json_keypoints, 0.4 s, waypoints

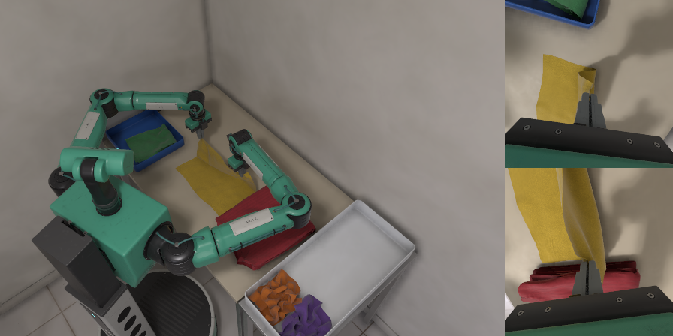R 572 -150 145, 0 0 -100, 96 -28 0, 2. L 643 122 154, -1 1 -100, 97 -24 -1, 2. Base. Camera -299 -758 1543, 52 33 -79, 54 -84 0
{"right": {"points": [571.5, -149.9, 264.8, 561.1, -146.9, 144.8, 582.1, -153.0, 144.8]}, "left": {"points": [643.6, 121.0, 274.4, 653.2, 119.3, 154.3, 632.2, 124.5, 154.5]}, "base": [0.0, 0.0, 0.000]}

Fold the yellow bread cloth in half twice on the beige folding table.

{"right": {"points": [596.7, -157.9, 268.2, 584.4, -154.0, 148.2, 608.6, -161.7, 148.1]}, "left": {"points": [675.8, 110.8, 277.3, 685.3, 109.1, 157.3, 666.0, 114.5, 157.3]}}
